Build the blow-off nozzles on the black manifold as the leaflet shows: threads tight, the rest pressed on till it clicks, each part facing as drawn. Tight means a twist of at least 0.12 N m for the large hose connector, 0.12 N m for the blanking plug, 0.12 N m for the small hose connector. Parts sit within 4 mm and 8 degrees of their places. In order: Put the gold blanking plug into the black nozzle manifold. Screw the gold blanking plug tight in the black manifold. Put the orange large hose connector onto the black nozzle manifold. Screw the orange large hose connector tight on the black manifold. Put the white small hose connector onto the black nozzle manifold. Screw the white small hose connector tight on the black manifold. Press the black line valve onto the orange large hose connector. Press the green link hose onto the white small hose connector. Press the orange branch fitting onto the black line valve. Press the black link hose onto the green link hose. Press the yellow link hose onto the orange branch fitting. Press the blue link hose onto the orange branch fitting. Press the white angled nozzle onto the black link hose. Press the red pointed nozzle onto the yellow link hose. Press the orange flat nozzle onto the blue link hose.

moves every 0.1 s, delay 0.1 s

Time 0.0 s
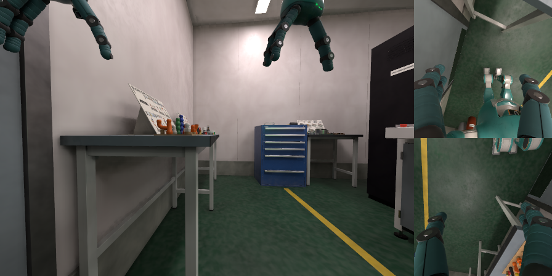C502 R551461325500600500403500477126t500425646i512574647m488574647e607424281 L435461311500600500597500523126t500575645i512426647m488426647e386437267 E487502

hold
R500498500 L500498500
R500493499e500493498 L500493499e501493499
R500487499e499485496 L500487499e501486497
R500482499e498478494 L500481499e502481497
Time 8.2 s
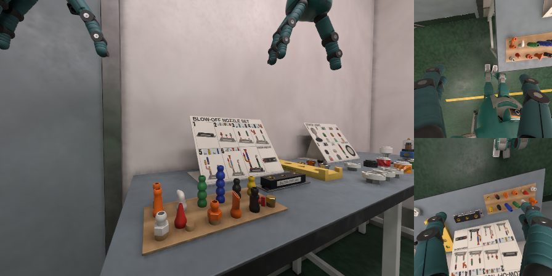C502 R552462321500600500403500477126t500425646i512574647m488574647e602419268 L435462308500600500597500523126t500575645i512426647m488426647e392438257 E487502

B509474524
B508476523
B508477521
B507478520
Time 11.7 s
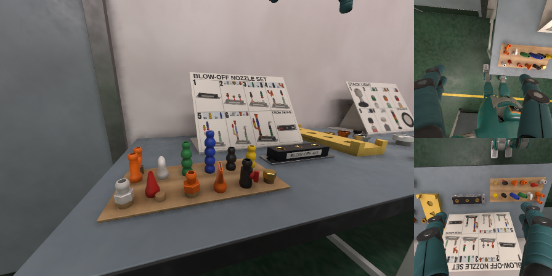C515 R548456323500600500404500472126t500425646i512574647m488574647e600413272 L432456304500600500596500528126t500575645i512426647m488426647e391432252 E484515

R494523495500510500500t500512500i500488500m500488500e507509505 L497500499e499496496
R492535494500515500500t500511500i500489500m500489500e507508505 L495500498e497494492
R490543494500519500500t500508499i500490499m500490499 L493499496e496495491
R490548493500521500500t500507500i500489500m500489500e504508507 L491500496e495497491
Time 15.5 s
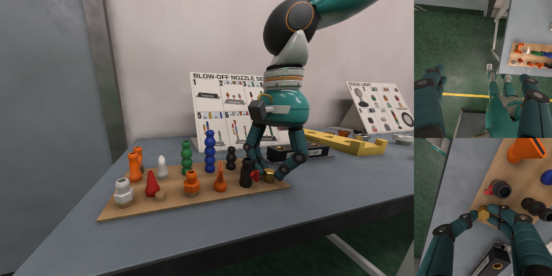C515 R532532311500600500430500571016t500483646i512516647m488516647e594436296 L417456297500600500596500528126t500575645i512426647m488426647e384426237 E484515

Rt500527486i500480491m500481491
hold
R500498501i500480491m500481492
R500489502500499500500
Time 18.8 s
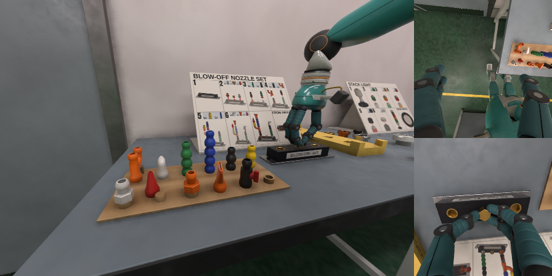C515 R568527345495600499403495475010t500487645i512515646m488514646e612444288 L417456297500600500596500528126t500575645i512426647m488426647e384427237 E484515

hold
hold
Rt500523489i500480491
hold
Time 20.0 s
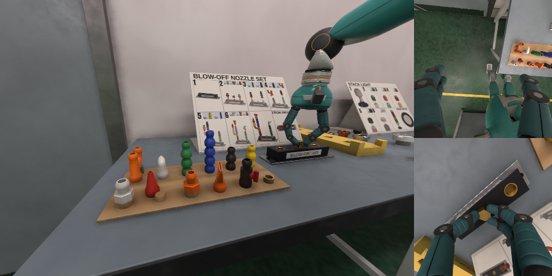C515 R568527345496600503412495548010t500486645i512514646m488513646e612442288 L417456297500600500596500528126t500575645i512426647m488426647e384427237 E484515

R499501501500552500500e499500501
R499501502500552500500
R499501502500553500500
R500501503501553500500
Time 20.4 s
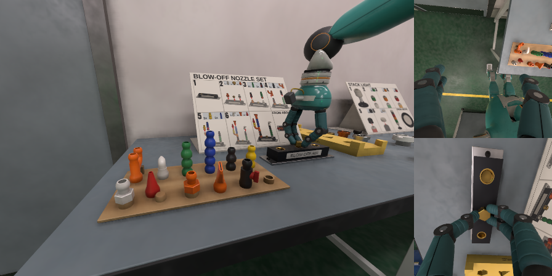C515 R567527345499600505472495596010t500486645i512514646m488513646e611442288 L417456297500600500596500528126t500575645i512426647m488426647e384427237 E484515

R500501503501553500500
R501501503501552500500
R501501503500552500500
R502501503500553500500e494499504
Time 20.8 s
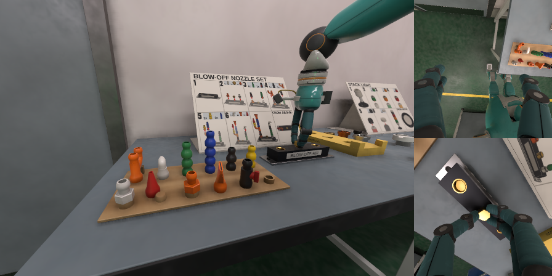C515 R567527345503600504548495588010t500486645i512514646m488513646e609439289 L417456297500600500596500528126t500575645i512426647m488426647e384427237 E484515

R502501503501553499500
R503501502501552499500
R503501502500552500500
R503501502500553500500
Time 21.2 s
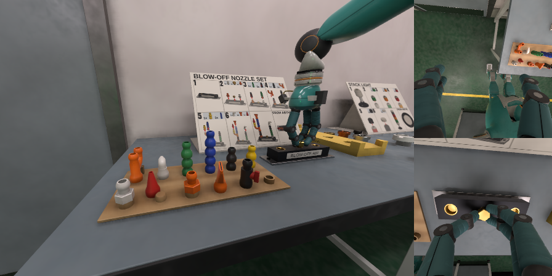C515 R567527345505600501596495528010t500486646i512514646m488513646e606438290 L417456297500600500596500528126t500575645i512426647m488426647e384427236 E484515

R504501501500553499500
R504501501500553499500
R504501500500549499500e497498501
R504501500500531499500e499501501
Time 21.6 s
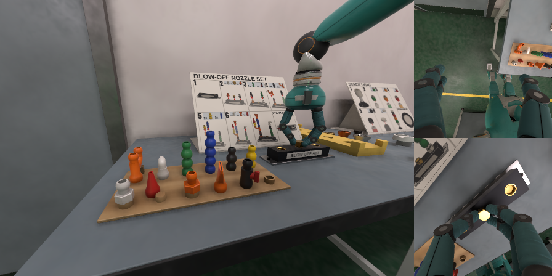C515 R567527345504600497588495452010t500486646i512513646m488513646e602436291 L417456297500600500596500528126t500575645i512426647m488426647e384427236 E484515

hold
R503501499
hold
R501500500500500500500
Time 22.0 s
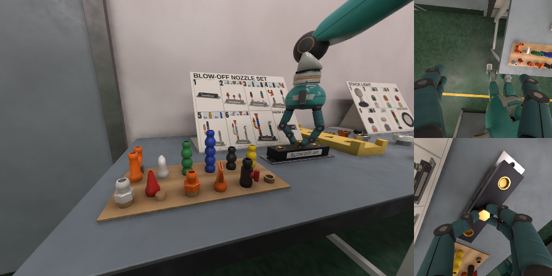C515 R567527345503600497578496437010t500486646i512514646m488513646e602436291 L417456297500600500596500528126t500575645i512426647m488426647e384426236 E484515

hold
hold
R501500500
R500500500500500500500
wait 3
Ri500482492m500483492
R502501499500498499500t500512495i500491497m500492497
R503501499500496499500t500499500i500500501m500500501
R502500499501495502500t500498500i500502500m500502500
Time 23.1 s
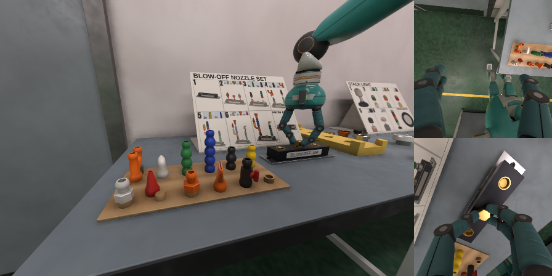C515 R567527345503600497579496438010t500486646i512514646m488513646e602436291 L417456297500600500596500528126t500575645i512426647m488426647e384426236 E484515

R501499498503493504500t500498500i500503500m500503500
R501499499502488503500t500497499i500504499m500504499
R501499499501481501500t500492499i500510500m500510500
R500500500500468500500t500487499i500513500m500516500
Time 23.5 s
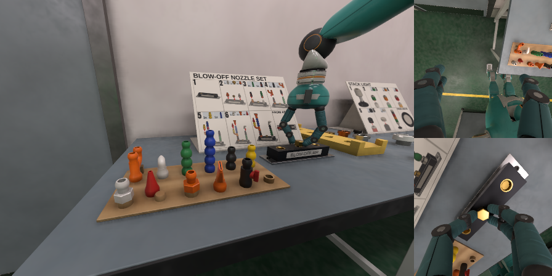C515 R567527345500600500586500448017t500482646i512516646m488516646e605436289 L417456297500600500596500528126t500575645i512426647m488426647e384426237 E484515

R500500500500456500500t500488499i500510500m500511500
R500500500500451500500t500494500m500506500
R500500500500449500500t500499500
R500500500500449500500
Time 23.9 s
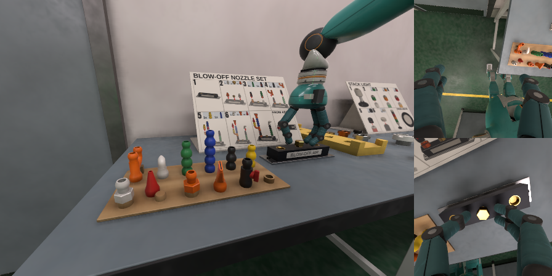C515 R567527345500600500600500506041t500469645i512528646m488528646e607437289 L417456297500600500596500528126t500575645i512426647m488426647e384426237 E484515

R499500501500449500500
R500500500500449500500
R500500500500449500500e504506500
R501500500500449500500
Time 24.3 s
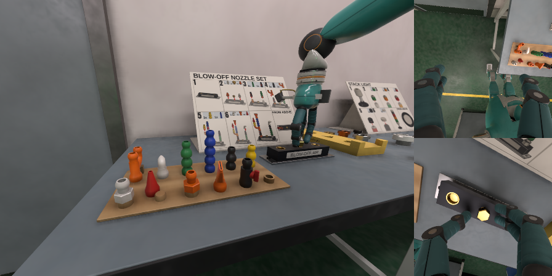C515 R567527345500600500567500574041t500470645i512528646m488528646e607439289 L417456297500600500596500528126t500575645i512426647m488426647e384426236 E484515

R500500500500449500500
R500500500500449500500
R500500500500449500500
R500500500500449500500
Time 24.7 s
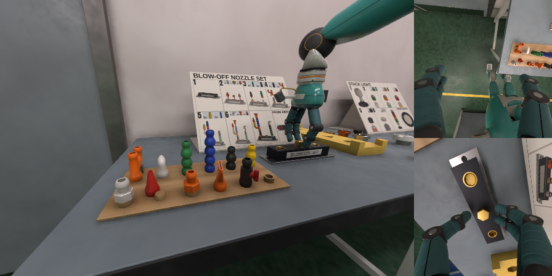C515 R567526345500600500495500600041t500470645i512528646m488528646e608440289 L417456297500600500596500528126t500575645i512426647m488426647e384426237 E484515

R500500500500449500500
R499500500500449500500
R499500500500449500500e503505500
R500500500500449500500
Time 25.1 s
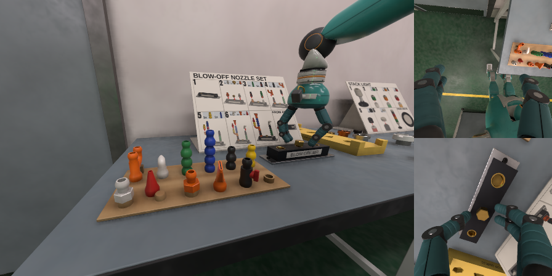C515 R567526345500600500426500568041t500470645i512528646m488528646e609441289 L417456297500600500596500528126t500575645i512426647m488426647e384426237 E484515

R501500500500450500500
R500500500500450500500
R500501500500449500500
R500500500500449500500
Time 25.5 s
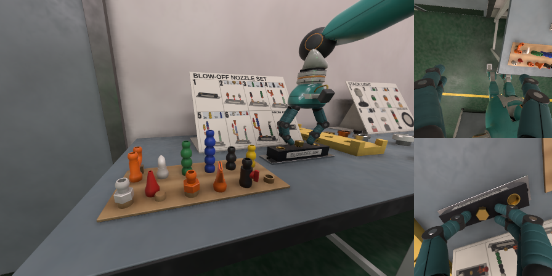C515 R567526345500600500400500497041t500470645i512528646m488528646e610443289 L417456297500600500596500528126t500575645i512426647m488426647e384426237 E484515

R500500500500449500500
R500500500500449500500
R500500500500449500500
R500500500500449500500
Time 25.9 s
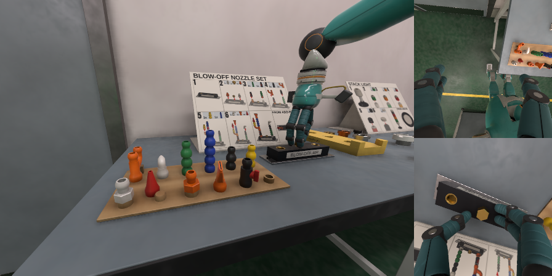C515 R567527345500600500431500428041t500470645i512528646m488528646e610443289 L417456297500600500596500528126t500575645i512426647m488426647e384426237 E484515

R500500500500452500500
R500500500500470500500
hold
hold
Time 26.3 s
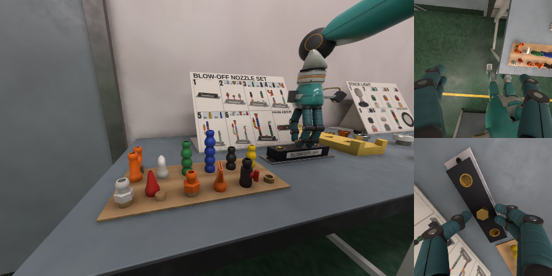C515 R567527345500600500488500401041t500470645i512528646m488528646e610443289 L417456297500600500596500528126t500575645i512426647m488426647e384426237 E484515

hold
Rt500504500i500496500m500496500
hold
R501500500t500504500i500496500m500496500
Rt500504500i500496500m500496500
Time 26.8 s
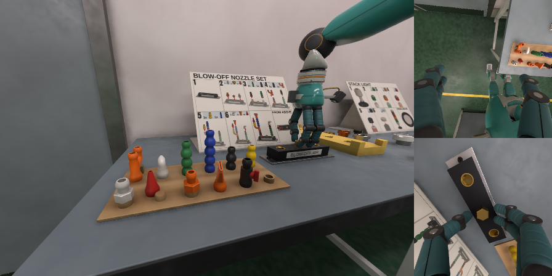C515 R567527345500600500489500401036t500473645i512526646m488526646e610443289 L417456297500600500596500528126t500575645i512426647m488426647e384426237 E484515

R500500500t500504500i500496500m500496500
Rt500504500i500496500m500496500
Rt500504500i500496500m500496500
Rt500504500i500496500m500496500
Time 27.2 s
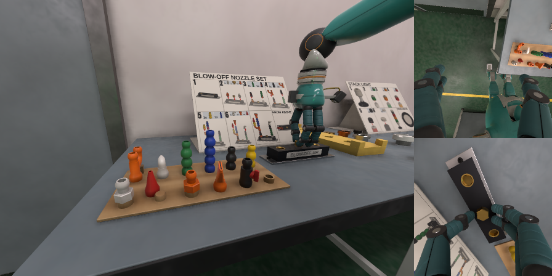C515 R567527345500600500488500401027t500477645i512522646m488521646e610443289 L417456297500600500596500528126t500575645i512426647m488426647e384426237 E484515

Rt500504500i500496500m500496500
Rt500504500i500496500m500496500
Rt500501500i500496500m500496500
Rt500499500i500496500m500496500
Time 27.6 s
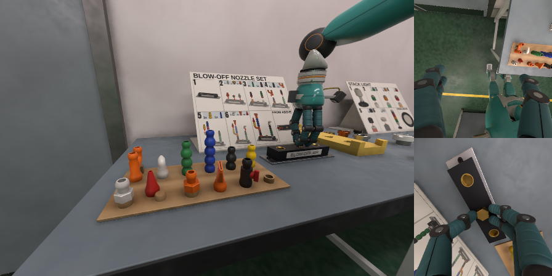C515 R567527345500600500488500401019t500481645i512517646m488517646e610443289 L417456297500600500596500528126t500575645i512426647m488426647e384426237 E484515

Ri500496500m500496500
Ri500496500m500496500
R500500500500512500500i500501500m500501500
R500500501501533500500t500510497i500494498m500494498
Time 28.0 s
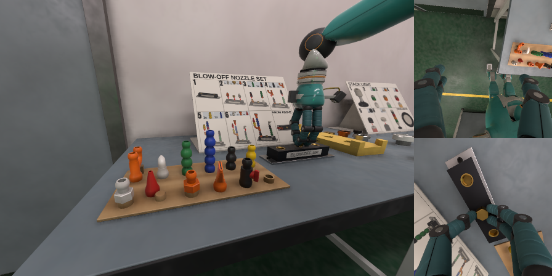C515 R567527345500600500486500401017t500480645i512514647m488514647e610443289 L417456297500600500596500528126t500575645i512426647m488426647e384426237 E484515

R500500501500547500500t500519492i500487494m500487494
R500500500500552500500t500523490i500483493m500484493
R500500500500553500500t500523489i500481491m500484492
R500500499500553500500
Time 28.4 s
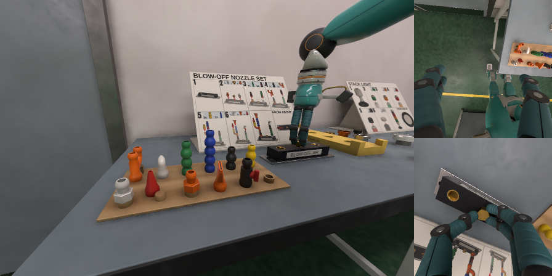C516 R567527345500600500425500434012t500483644i512514646m488511645e610442289 L417456297500600500596500528126t500575645i512426647m488426647e384426236 E484515

R500500499500553500500i500480491m500484493e500498499
R500500499500553500500
R500500500500553500500
R500500500500552500500
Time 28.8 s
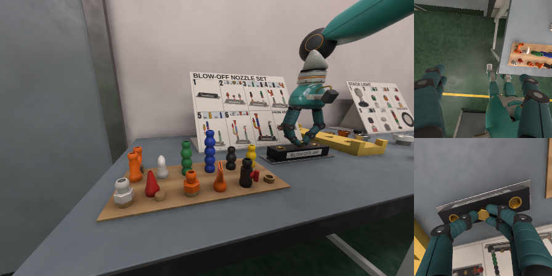C515 R567527345500600500400500508011t500484644i512513646m488511645e609441289 L417456297500600500596500528126t500575645i512426647m488426647e384426236 E484515

R500500500500552500500e499499500
R500500500500553500500
R500500500500553500500
R500499500500553500500
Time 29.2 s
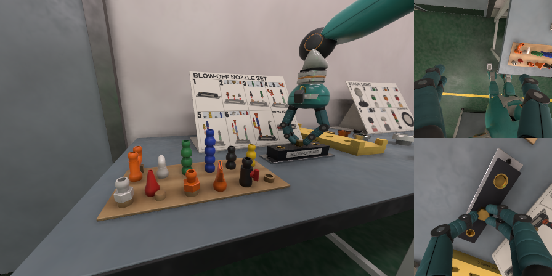C515 R567527345500600500436500577011t500484644i512513646m488511645e608440289 L417456297500600500596500528126t500575645i512426647m488426647e384426237 E484515

R500499500500553500500
R500499500500553500500
R500499500500553500500e499498500
R500499500500553500500
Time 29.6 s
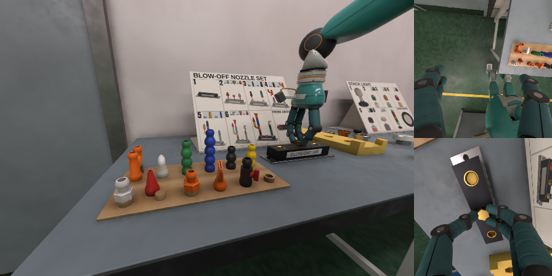C515 R567527345500600500511500599011t500484644i512513646m488511645e607438289 L417456297500600500596500528126t500575645i512426647m488426647e384426237 E484515

R500499500500553500500
R500499500500552500500
R500500500500552500500
R500500500500553500500
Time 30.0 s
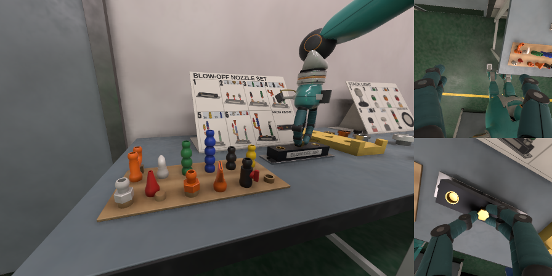C515 R567527345500600500579500561011t500484644i512513646m488511645e606436289 L417456297500600500596500528126t500575645i512426647m488426647e384426237 E484515

R500500500500553500500e497496500
R501500500500553500500
R501500500500553500500
R500500500500553499500
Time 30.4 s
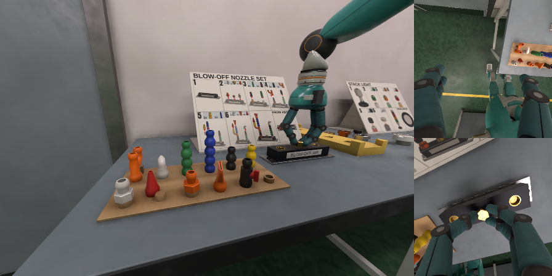C515 R567527345499600500599501485011t500483645i512513646m488511645e604434289 L417456297500600500596500528126t500575645i512426647m488426647e384426236 E484515

R500500500500541500500
R500500500500519500500
hold
hold
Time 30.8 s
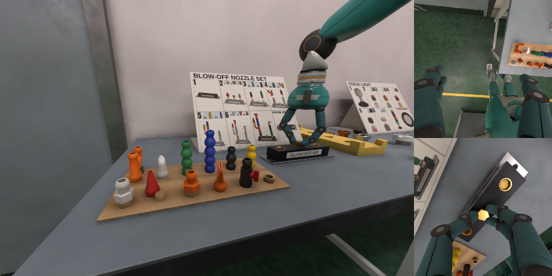C515 R567527345500600500581500442011t500484644i512513646m488511645e601432289 L417456297500600500596500528126t500575645i512426647m488426647e384426237 E484515

R501500500500498500500t500517492i500485494m500489495
R501500500500496500500t500506498i500495499m500496499
R501500500500495500500t500499500i500501500m500501500
R500500500500493500500t500498500i500502500m500502500
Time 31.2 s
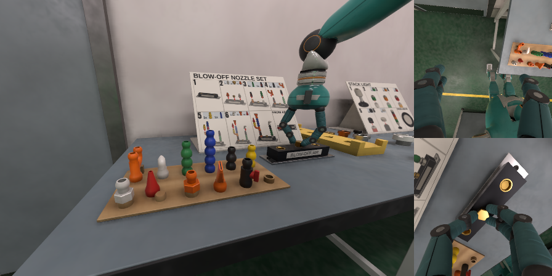C515 R567527345500600500583500445013t500483645i512514646m488511646e602432289 L417456297500600500596500528126t500575645i512426647m488426647e384426237 E484515

R500501500500488500500t500497500i500503500m500503500
R500501499500481500500t500497500i500504500m500504500
R500500500500467500500t500488500i500513500m500516500
R500500500500453500500t500490500i500511500m500516501
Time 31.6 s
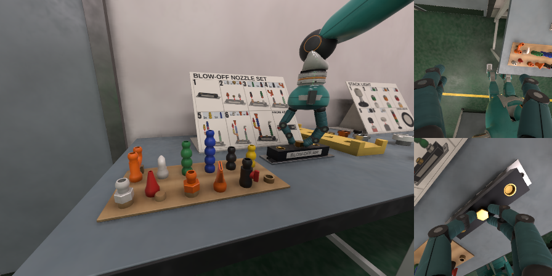C515 R567527345500600500594500467020t500479645i512517646m488515646e602433289 L417456297500600500596500528126t500575645i512426647m488426647e384426236 E484515

R500500500500448500500t500494500m500512501
R500500500500447500500
R500500500500447500500m500501500
R500500500500447500500i500501500
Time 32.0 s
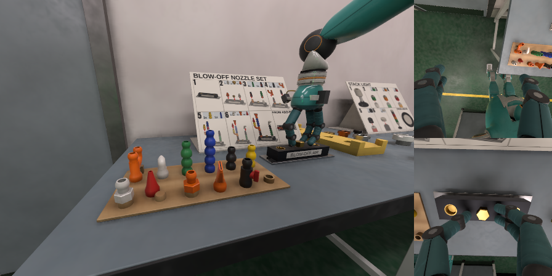C515 R567527345500600500590500544040t500471645i512527646m488528647e605435289 L417456297500600500596500528126t500575645i512426647m488426647e384426237 E484515

R500500500500447500500
R500500500500447500500e505507500
R500500500500447500500
R500500500500447500500
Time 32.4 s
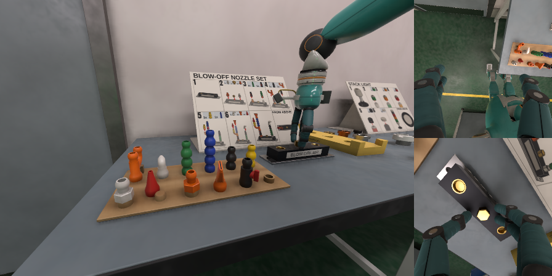C515 R567527345500600500531500595040t500471645i512528646m488528646e607437289 L417456297500600500596500528126t500575645i512426647m488426647e384426237 E484515

R500500500500447500500
R500500500500447500500
R500500500500447500500
R500500500500447500500
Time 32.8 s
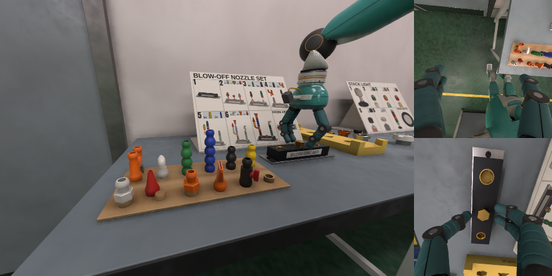C515 R567527345500600500452500588040t500471645i512528646m488528646e608439289 L417456297500600500596500528126t500575645i512426647m488426647e384426237 E484515

R500500500500447500500
R500500500500447500500
R500500500500447499500e502505501
R500500500500447499500
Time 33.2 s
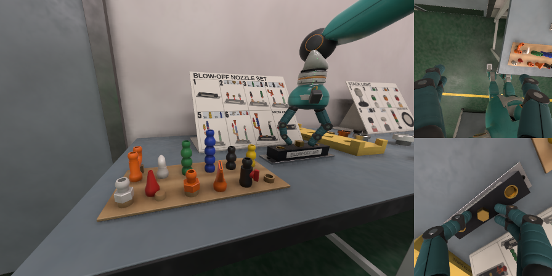C515 R567527345500600500403500526040t500471645i512528646m488528646e609440289 L417456297500600500596500528126t500575645i512426647m488426647e384426237 E484515

R500500500500447500500
R500500500500447500500
R500500500500447500500
R500500500500447500500
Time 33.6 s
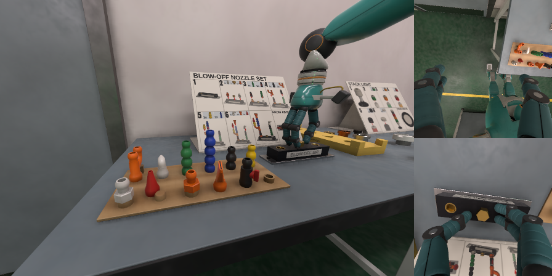C515 R567527345500600500414500448040t500471645i512528646m488528646e609442289 L417456297500600500596500528126t500575645i512426647m488426647e384426237 E484515

R500500500500448500500
R500500500500447500500e503505500
R500500500500447500500
R501500500500451500500
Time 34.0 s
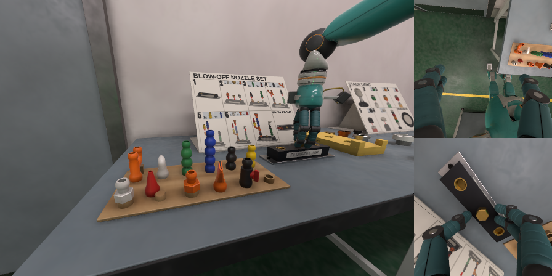C515 R567527345500600500478500402040t500471645i512528646m488528646e610443289 L417456297500600500596500528126t500575645i512426647m488426647e384427237 E484515

R500500500500469500500
hold
hold
hold
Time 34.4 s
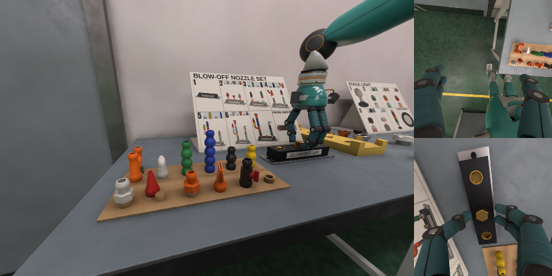C515 R567527345500600500515500401040t500471645i512528646m488528646e611444289 L417456297500600500596500528126t500575645i512426647m488426647e384426236 E484515

Rt500504500i500495500m500495500
R499499501
Rt500504500
Rt500504500i500495500m500496500
Rt500504500i500495500m500496500
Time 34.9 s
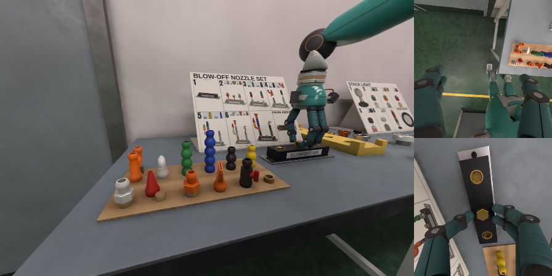C515 R567527345500600500515500401031t500475645i512523646m488524646e610444289 L417456297500600500596500528126t500575645i512426647m488426647e384426236 E484515

Rt500504500m500496500
Rt500504500i500495500m500496500
Rt500504500i500495500m500496500
Rt500504500i500495500m500496500
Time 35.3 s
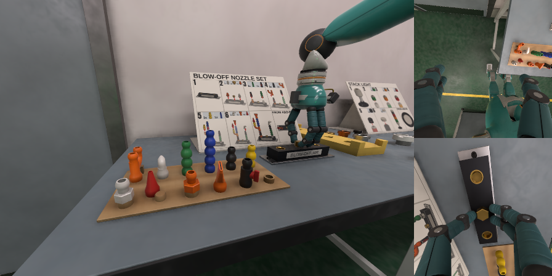C515 R567527345500600500515500401022t500480645i512518646m488519646e610444289 L417456297500600500596500528126t500575645i512426647m488426647e384426236 E484515

Rt500504500i500495500m500496500
Rt500499500i500495500m500496500
Ri500500499m500496500
R500501500500511500500i500501499m500496500
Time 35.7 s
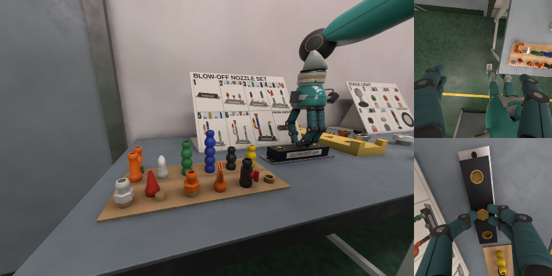C515 R567527345500600500515500401017t500481645i512515647m488515646e610444289 L417456297500600500596500528126t500575645i512426647m488426647e384426236 E484515

R500501500500532500500m500495500
R500500500500547500500t500504499i500496499m500497499
R500500500500551500500t500514495i500488496m500491496
R500500500500551500500t500523490i500482493m500485492e500500500
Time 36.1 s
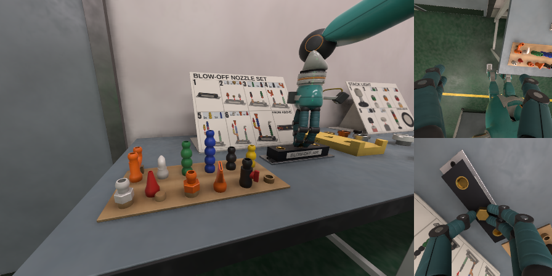C515 R567527345500600500464500407016t500480645i512514646m488512647e610443289 L417456297500600500596500528126t500575645i512426647m488426647e384426236 E484515

R500500500500551500500t500525488i500482492m500483491
R500499500500552500500i500482492m500484492
R500499500500552500500m500484493
R500499500500551500500i500481492
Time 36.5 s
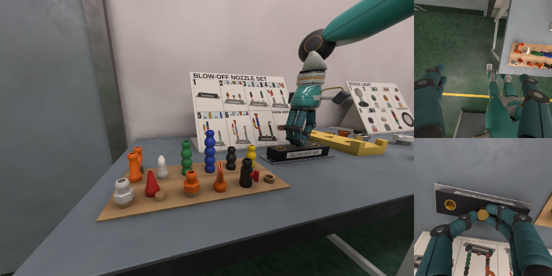C516 R567527345500600500409500459012t500483645i512513646m488510645e609442289 L417456297500600500596500528126t500575645i512426647m488426647e384426236 E484515

R500499499500551500500
R500499499500551500500t500521490i500483493m500486494
R500499499500551500500t500517493i500486495m500489496e500500500
R500499499500552500500t500519491i500484493m500487494
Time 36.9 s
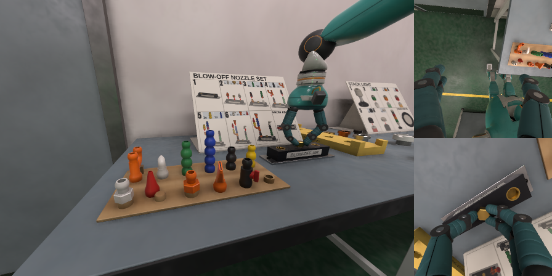C516 R567527345500600500406500535012t500483645i512513646m488511646e608440289 L417456297500600500596500528126t500575645i512426647m488426647e384426236 E484515

R500499500500552500500t500522489i500482492m500485493
R499499500500551500500t500523489i500481492m500484493
R499499500500551500500
R499499500500552500500
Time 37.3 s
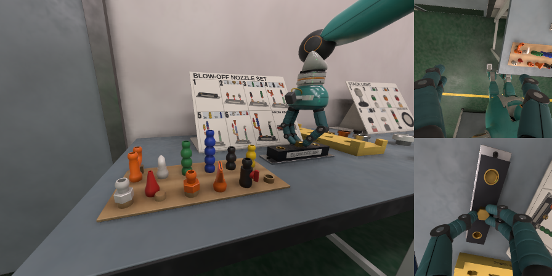C515 R567527345500600500458500591012t500483645i512513646m488510646e608440290 L417456297500600500596500528126t500575645i512426647m488426647e384426236 E484515

R499499500500552500500
R499500500500551500500e499497499
R499500500500551500500
R499500500500552500500
